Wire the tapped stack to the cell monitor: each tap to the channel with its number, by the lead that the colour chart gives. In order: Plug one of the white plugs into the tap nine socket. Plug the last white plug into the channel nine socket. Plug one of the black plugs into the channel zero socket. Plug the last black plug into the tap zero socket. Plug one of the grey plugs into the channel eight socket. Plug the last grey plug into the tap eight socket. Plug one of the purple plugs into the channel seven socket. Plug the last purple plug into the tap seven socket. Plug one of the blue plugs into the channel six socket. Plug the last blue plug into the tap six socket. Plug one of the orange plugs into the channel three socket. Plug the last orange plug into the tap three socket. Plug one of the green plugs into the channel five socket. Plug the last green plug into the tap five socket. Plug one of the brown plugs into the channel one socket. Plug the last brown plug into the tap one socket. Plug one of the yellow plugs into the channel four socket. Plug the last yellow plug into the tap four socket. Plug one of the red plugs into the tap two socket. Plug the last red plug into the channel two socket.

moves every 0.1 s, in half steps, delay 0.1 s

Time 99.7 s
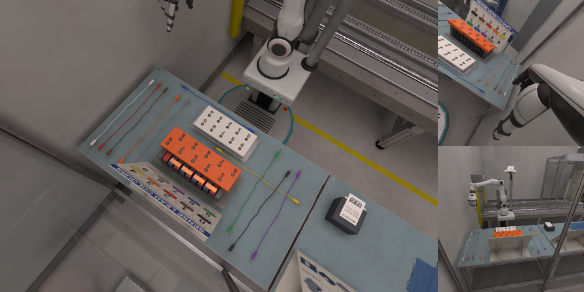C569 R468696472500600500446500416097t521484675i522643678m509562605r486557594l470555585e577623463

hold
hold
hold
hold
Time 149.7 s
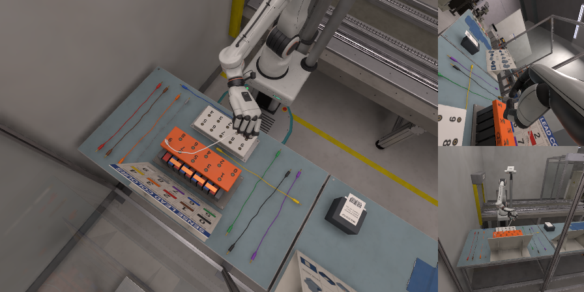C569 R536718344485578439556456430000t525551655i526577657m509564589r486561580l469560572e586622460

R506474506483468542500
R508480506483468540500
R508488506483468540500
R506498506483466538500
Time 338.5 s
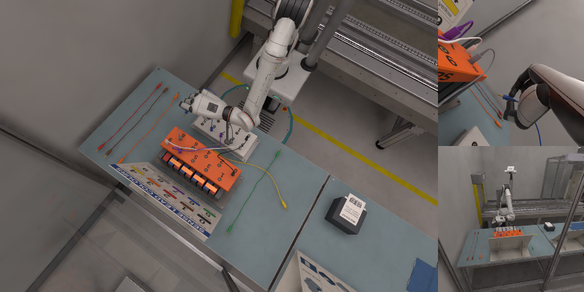C569 R479741385440567543425433501000t524549654i526578657m509564589r486561580l469559572e566635418

R529472450540460495500
R527472450540460493500
R525474450538460493500
R523472448538460493500
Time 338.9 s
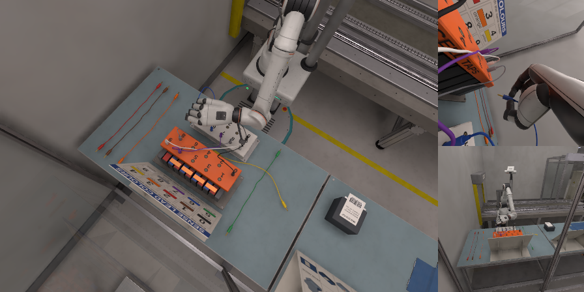C569 R484734373430557544428443460000t524549654i526578657m509564589r486561580l469559572e572632421

R521472446538460493500
R519474446536460492500
R517474446536460492500
R513474444538460493500
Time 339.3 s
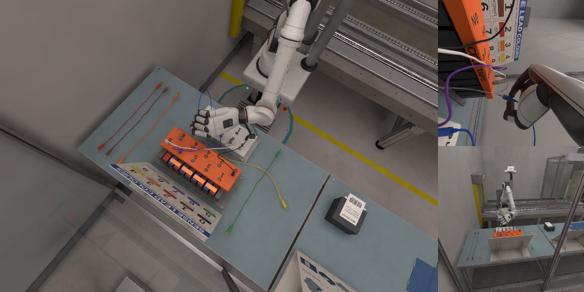C569 R488728361421547539443464426000t524549654i526578657m509564589r486561580l469559572e575628428

R507476442536462492500
R501480440534462492500
R493484442528466492500
R487492450522472494500
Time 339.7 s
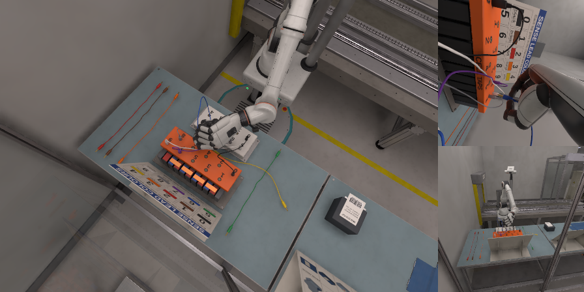C569 R489723347414541529464491407000t524549654i526578657m509564589r486561580l469559572e577626434

R483500462514480494500
R484510476506488496500
R488510488
R494506498498498498500
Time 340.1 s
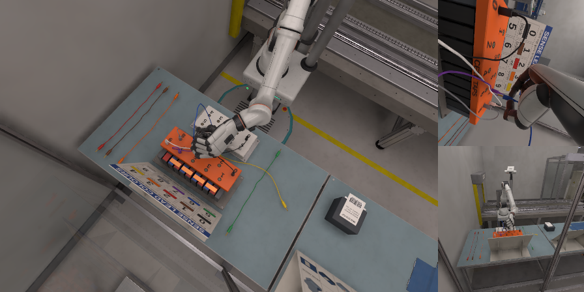C569 R485724339412540524475502403000t524549654i526578657m509564589r486561580l469559572e575627432

Ri501495497
Rt502504499i501496498
Rt501503499i500497498m500499502r500499502l501499502
Rm500499504r500499503l501499503
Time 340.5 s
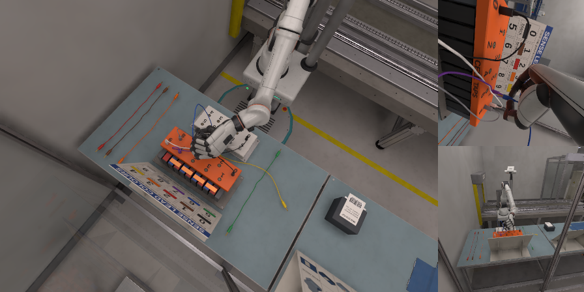C569 R485725339412541523476501403001t524549655i527578657m509564589r486561580l469559572e575627432

Rt501503499m500499504r500499503l501499503
Rm500500503r500499502
R500500502t501506498i501494497
R498504502t502509497i502491496m500500499r499500499l500500499
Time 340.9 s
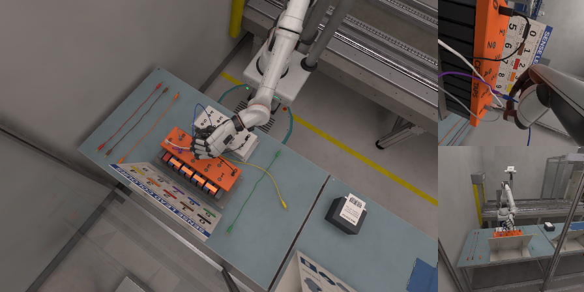C569 R485725339412541523476501403000t524549655i526578657m509563594r486559583l470558575e575627432

R496512502m500501497r499501497l500501498
R494522504498500498500m500501497
R494528504i501491495m500501497r500501497l500501498
R496526504r500501498
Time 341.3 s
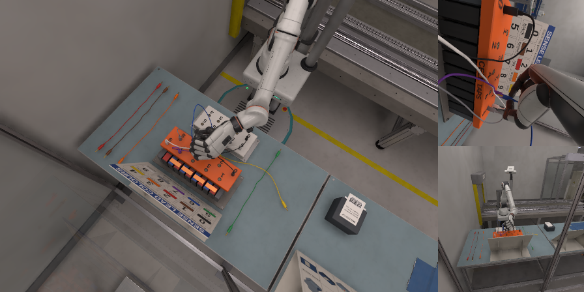C569 R484729339412542523475501403000t524550655i527578657m509564591r485560581l469559573e574628430

R498520502
R500516502
R500512502
R500510502
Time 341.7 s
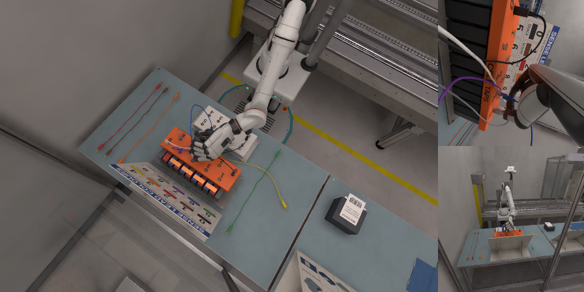C569 R484733339412542522476501403000t524549655i526577657m509564589r486561580l469559572e572629427

R500508504
R500508504
R500504502
Rt502509496
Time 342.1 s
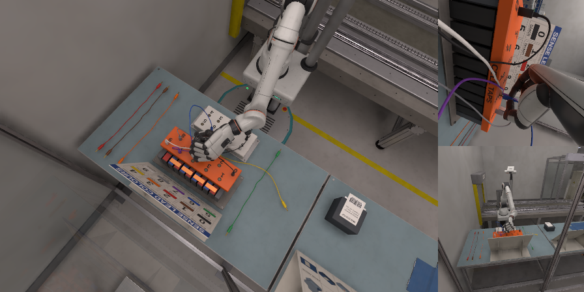C569 R484735339412542522476501403000t524550655i526577657m509564589r486561580l469559572e572630426

Rt502511495i502489494
Rt503513494i503488493
Rt503515494i503486492
R500506504t503517492i503484490
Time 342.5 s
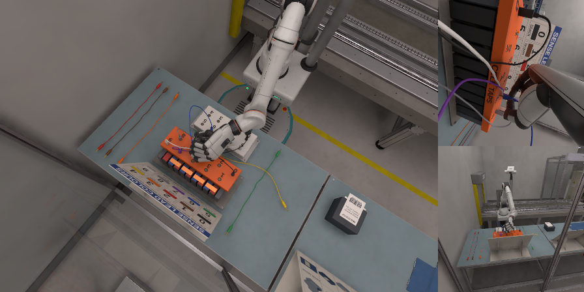C569 R484735339412542522476501403000t524550654i527577657m509564589r486561580l469559572e572630426

R502512504t503517492i502482489
R502516504500500498500
R502518506
R502520506t504517492
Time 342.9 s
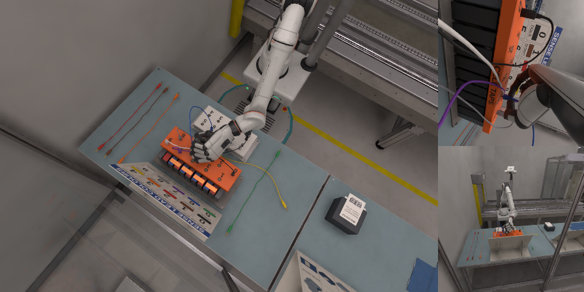C569 R484737339412542522476500403000t523551654i529577657m509564589r486561580l469559572e571630425

R502524506
R502528506
R502532506
R502532506
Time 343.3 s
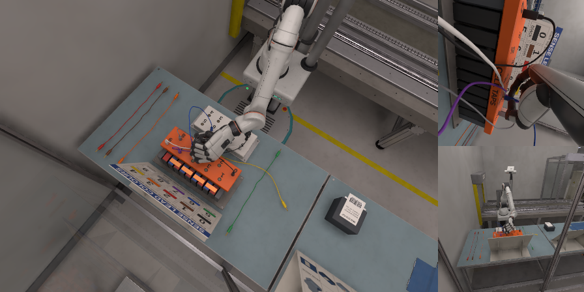C569 R484739339412543522476499403000t520551654i529577657m509564589r486561580l469559572e571631423

hold
hold
hold
hold
R498506506t506517492
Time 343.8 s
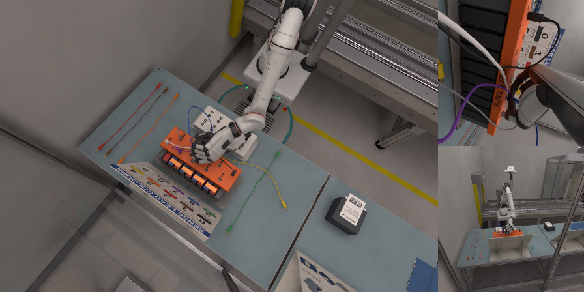C569 R484740339412543522476500403000t521551654i529577657m509564589r486561580l469559572e571631422

R498502506t506514494i501486492m500499502r500500501l501499501
R498500506t504503498i499497496m500499508r500496504l500500504
Rt503494500i497509499m499498511r500495509l501497509
Rt502491501i495513500m499500509r500498508l501497510
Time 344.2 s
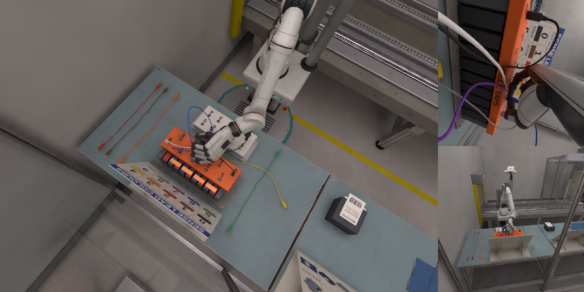C569 R484740339413543522476500403000t523551653i530578656m509563595r486558583l469559575e571631423

R500500502t501490502i497515501m500500508r500500505
Rt500495501i497507501r500500503
R502498502t500499500i498501500r500500503l501500502
Rt500501500m500500501r500500503
